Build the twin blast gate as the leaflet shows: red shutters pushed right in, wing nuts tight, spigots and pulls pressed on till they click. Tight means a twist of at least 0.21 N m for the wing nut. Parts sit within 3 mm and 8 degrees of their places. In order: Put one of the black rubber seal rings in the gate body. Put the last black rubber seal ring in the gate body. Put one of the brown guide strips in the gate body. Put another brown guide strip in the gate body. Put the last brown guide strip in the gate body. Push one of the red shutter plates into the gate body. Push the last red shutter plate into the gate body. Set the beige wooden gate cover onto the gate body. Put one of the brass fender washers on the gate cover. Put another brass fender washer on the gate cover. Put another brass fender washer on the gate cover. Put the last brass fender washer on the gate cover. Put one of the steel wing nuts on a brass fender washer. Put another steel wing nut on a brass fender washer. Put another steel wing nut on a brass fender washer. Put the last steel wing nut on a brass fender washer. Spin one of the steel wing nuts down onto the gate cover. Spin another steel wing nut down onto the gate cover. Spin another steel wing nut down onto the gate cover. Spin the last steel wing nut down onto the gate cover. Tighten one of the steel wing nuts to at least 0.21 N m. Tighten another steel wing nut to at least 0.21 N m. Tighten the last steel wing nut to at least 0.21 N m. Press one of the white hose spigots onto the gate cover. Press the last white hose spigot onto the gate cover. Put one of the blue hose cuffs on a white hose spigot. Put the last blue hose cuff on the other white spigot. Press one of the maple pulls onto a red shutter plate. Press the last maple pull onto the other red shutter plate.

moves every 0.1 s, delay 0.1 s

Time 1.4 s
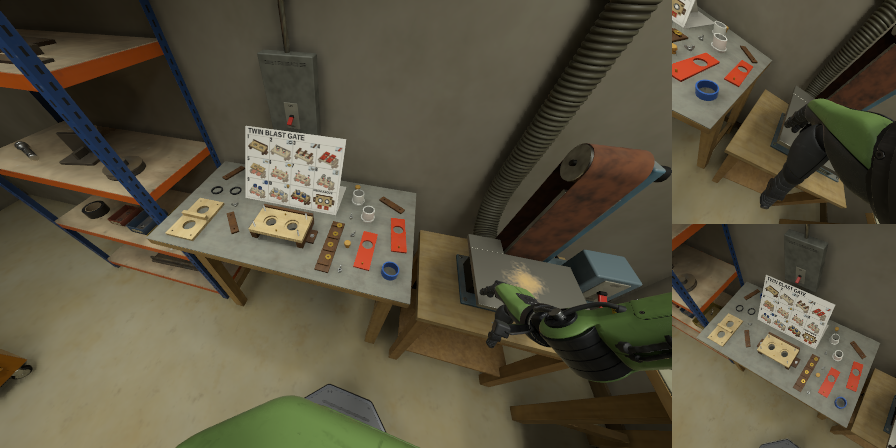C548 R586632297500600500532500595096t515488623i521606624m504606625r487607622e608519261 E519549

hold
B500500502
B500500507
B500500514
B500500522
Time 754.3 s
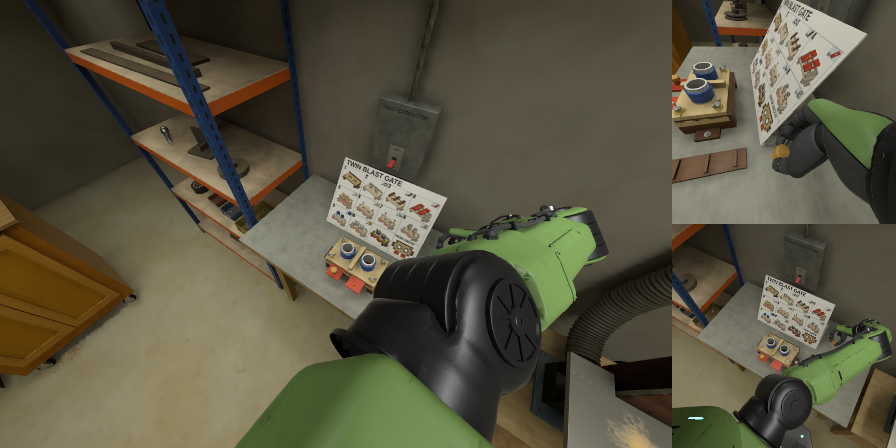C551 R593675355465589472457512589017t515531625i523563625m506563626r489543556e593580306 E451552

R474497483497491510500
R473497483498492510500
R473497483498492510500
R473497483499492509500
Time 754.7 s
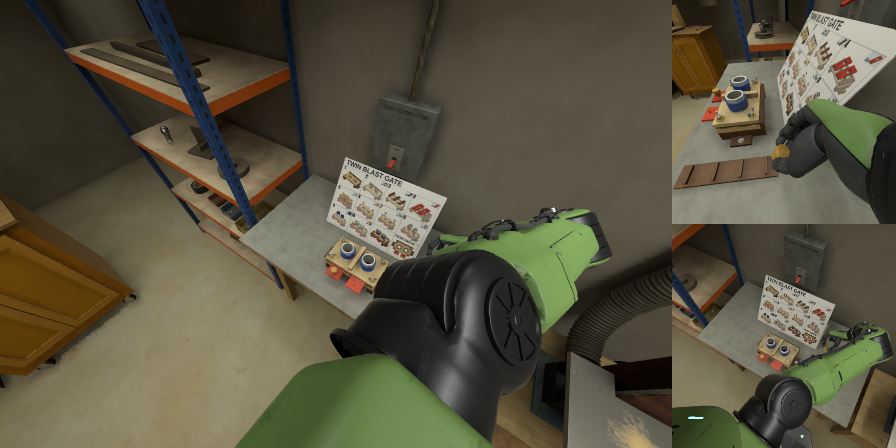C551 R582674347457583464444507583017t515531625i523563625m506563626r489543556e594580305 E451552

R473497483499491508500
R473496484499492508500
R472496485499492507500
R472497485500492506500
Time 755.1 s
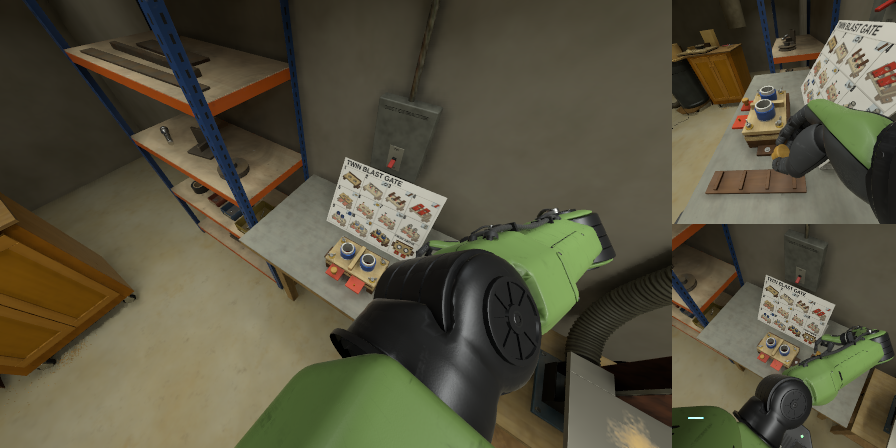C551 R570673340452577457434501575017t515531625i523563625m506563626r489543556e594580304 E451552

R472498485501492506500
R472498484501492505500
R471498486501492503500
R470499489502492501500
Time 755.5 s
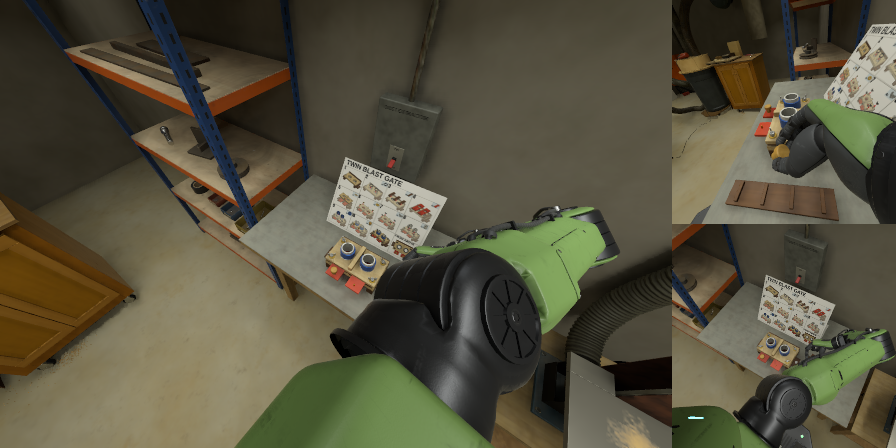C551 R559672334452574453427496568017t515531625i523563625m506563626r489543556e595579304 E451552

R470500491503492500500
R470501492505492499500
R469502494506492497500
R469503497507493495500
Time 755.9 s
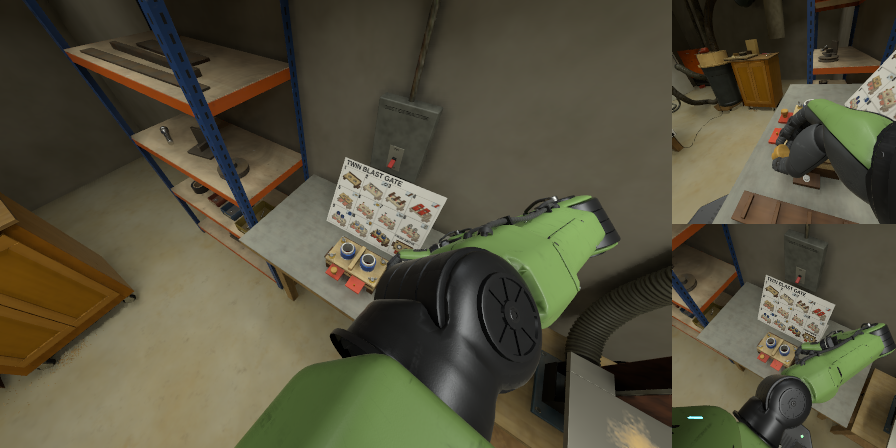C551 R545672329458577452419492557017t515531625i523563625m506563626r489543556e594576307 E451552

R470504499508495495500t501515495m500492496
R473505500508496495500t501516495i499493498m500491496
R476505500509497494500t501515496i499494499m500492497
R480505500509499493500t500512496m500493497
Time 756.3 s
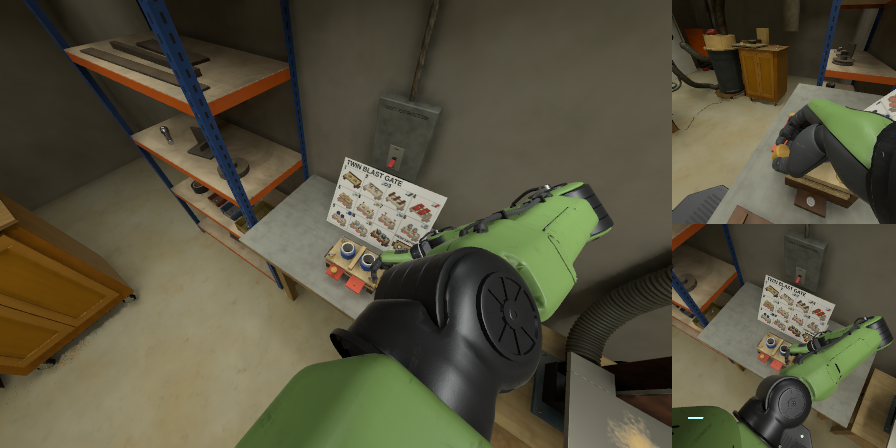C551 R533674329469585458414493550017t515531625i523563625m506563626r489543556e592573312 E451552

R481504501509500493500t500513496
R483503501508499494500
R483501501508499494500i500495498
R484501501508500493500
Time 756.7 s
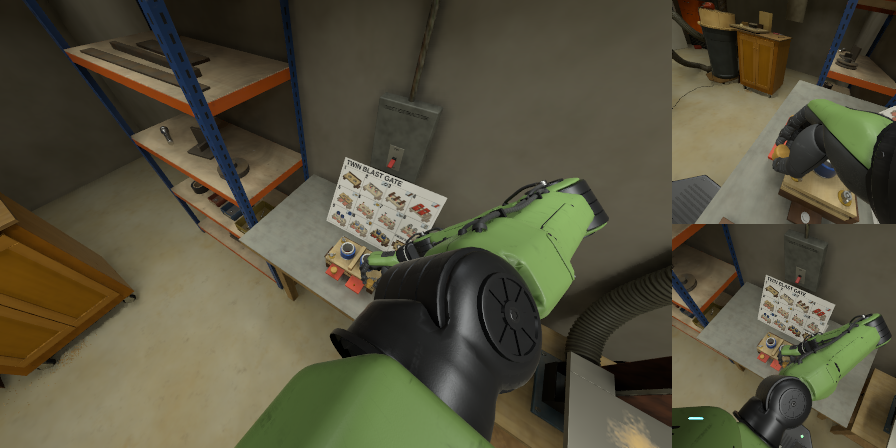C551 R526676329478593469413495548017t515531624i523562626m506563626r489543556e591572314 E451552

R485500502509502494500
R486500503509503494500
R487498503508503494500
R487497503508503494500
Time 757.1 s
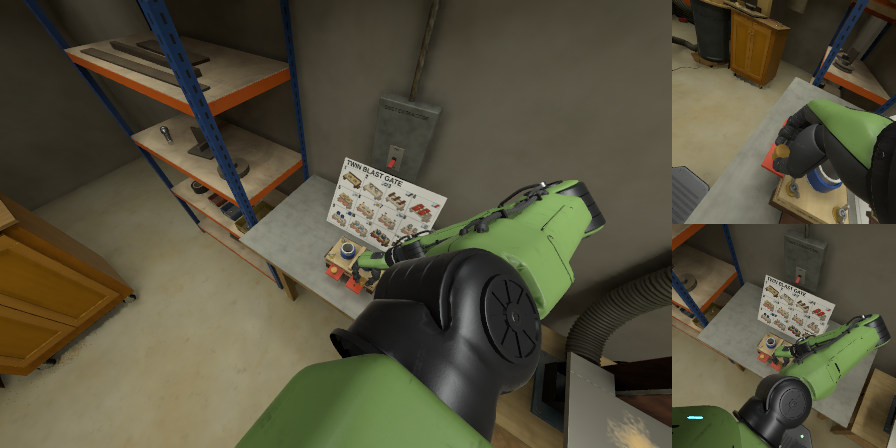C551 R521676331485597480413497550017t515531624i524562625m506563626r489543556e591573314 E451552

R488495503508504494500
R490494502508504494500
R492494501507503494500
R494494501506503495500
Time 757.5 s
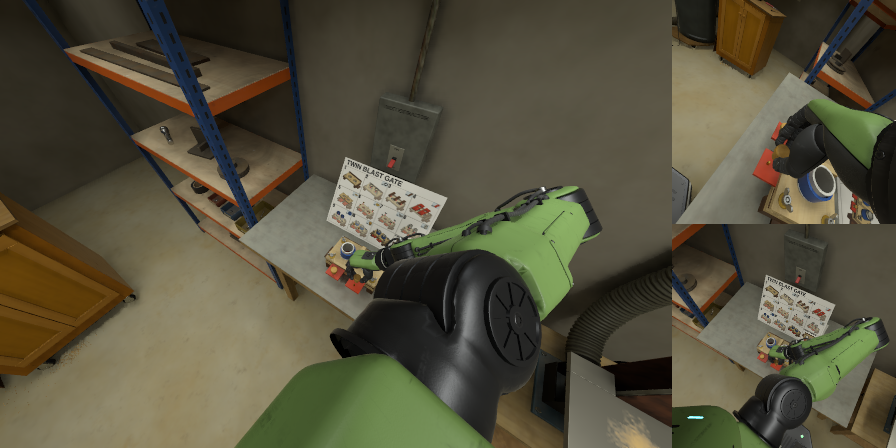C551 R516674333495600494416499555017t515531624i524562625m506563626r489543556e591575312 E451552

R496494501504502496500
R497496501503501497500
R498498501
hold
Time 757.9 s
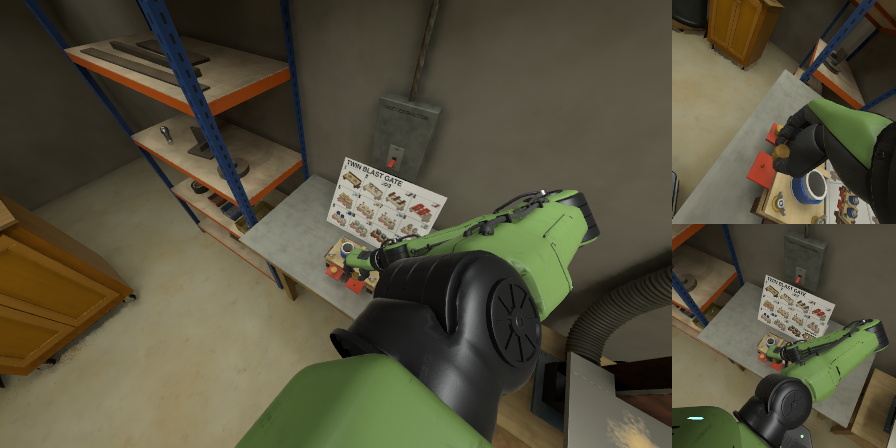C551 R515672333500600500418500557017t515531624i524562625m506563626r489543556e591577312 E451552

Rt502513496
hold
hold
hold
